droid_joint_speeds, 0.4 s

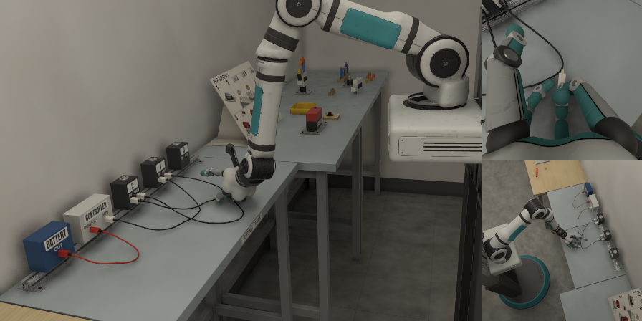R joints -13 59 111 68 -51 132, 624 -53 17, 55 -61 -57, -75 -6 -66, 72, tips 0 -91 146, -14 4 123, 11 16 147, 12 -17 92, -19 -9 146. Torso joints 753. Base. Camera 179 1300 610, 27 -91 -33, -96 -26 -7

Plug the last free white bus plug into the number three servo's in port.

[0.00, 0.00, 0.00, 0.00, 0.00, 0.00, 0.56, 0.000, 0.000, 0.000, 0.000, 0.000, 0.000, -0.013, -0.010, 0.002, 0.000, 0.000, 0.000, 0.012, 0.004, 0.000, 0.000, 0.000, 0.000, 0.000]
